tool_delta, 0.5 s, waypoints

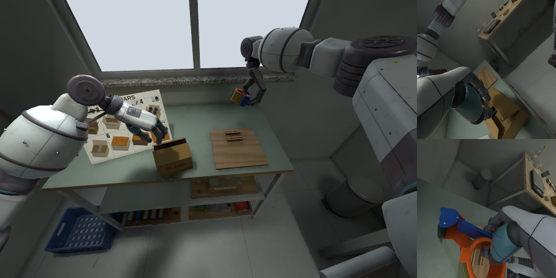R 210 444 726, -43 89 -14, 87 37 -33, 14, tips 21 41 152, 34 77 154, 9 74 153. L -218 427 414, 4 98 19, -100 4 1, 17, tips 22 -39 154, 30 -76 155, 6 -76 155. Base. Head -14 46. Camera 1498, 0 72 70, 100 0 0

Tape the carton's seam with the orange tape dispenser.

R424447511540475529486t504530488i498485494m499487494 L500500500500500500501t500501499i500501499m500500500 B500500500 E500499
